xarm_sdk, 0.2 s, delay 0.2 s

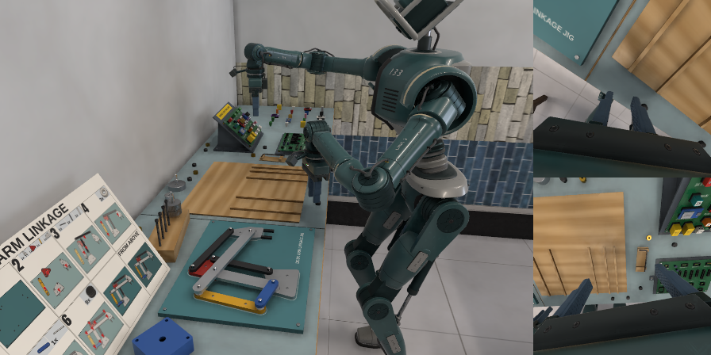R 537 -266 241, 0 0 -100, 0 -100 0, 110. L 353 133 70, 0 1 -100, 24 -97 -1, 32. Base. Camera 496 1253 652, 0 -91 -42, -100 0 -1
right.set_servo_cartesian([537.3, -265.5, 240.7, 180.0, 0.0, 0.0])
right.set_gripper_position(850)
left.set_servo_cartesian([352.7, 132.5, 69.8, -179.2, -0.1, 14.0])
left.set_gripper_position(248)
base.move(0.0, 0.0, 0.0)

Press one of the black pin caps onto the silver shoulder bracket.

right.set_servo_cartesian([537.3, -265.5, 240.5, 180.0, 0.0, 0.0])
left.set_servo_cartesian([329.6, 69.5, 40.8, -179.5, -0.1, 6.0])
base.move(0.0, -0.1, 0.0)
